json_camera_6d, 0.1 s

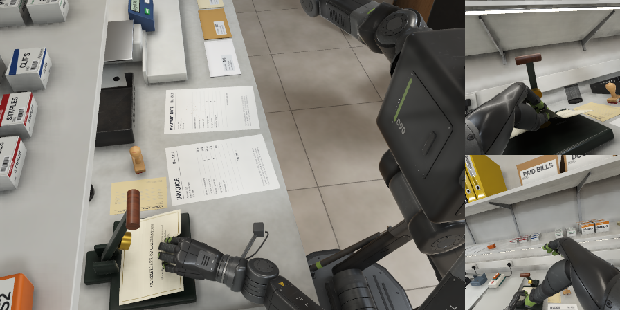R 98 -356 757, -28 95 -14, -93 -30 -21, 96, tips 15 -12 123, 21 106 124, 4 106 125, -13 107 122, -28 104 102. L -142 202 917, -69 1 72, 65 43 62, 0, tips 15 -40 124, 21 -51 126, 4 -52 124, -13 -52 121, -28 -49 109. Camera 1757, 0 -66 -75
{"right": {"position": [0.098, -0.356, 0.757], "rotation": [0.237, -0.073, -0.969, -0.931, -0.300, -0.206], "gripper": 0.096, "thumb": [0.015, -0.012, 0.123], "index": [0.021, 0.106, 0.124], "middle": [0.004, 0.106, 0.125], "ring": [-0.013, 0.107, 0.122], "little": [-0.028, 0.104, 0.102]}, "left": {"position": [-0.142, 0.202, 0.917], "rotation": [0.307, -0.900, 0.309, 0.650, 0.435, 0.623], "gripper": 0.000, "thumb": [0.015, -0.040, 0.124], "index": [0.021, -0.051, 0.126], "middle": [0.004, -0.052, 0.124], "ring": [-0.013, -0.052, 0.121], "little": [-0.028, -0.049, 0.109]}}

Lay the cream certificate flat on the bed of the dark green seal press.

{"right": {"position": [0.099, -0.356, 0.756], "rotation": [0.238, -0.072, -0.969, -0.931, -0.301, -0.207], "gripper": 0.096, "thumb": [0.015, -0.012, 0.123], "index": [0.021, 0.106, 0.124], "middle": [0.004, 0.106, 0.125], "ring": [-0.013, 0.107, 0.122], "little": [-0.028, 0.104, 0.102]}, "left": {"position": [-0.128, 0.221, 0.941], "rotation": [0.286, -0.909, 0.303, 0.676, 0.416, 0.608], "gripper": 0.000, "thumb": [0.017, -0.054, 0.119], "index": [0.020, -0.041, 0.122], "middle": [0.004, -0.051, 0.123], "ring": [-0.012, -0.049, 0.121], "little": [-0.028, -0.049, 0.109]}}
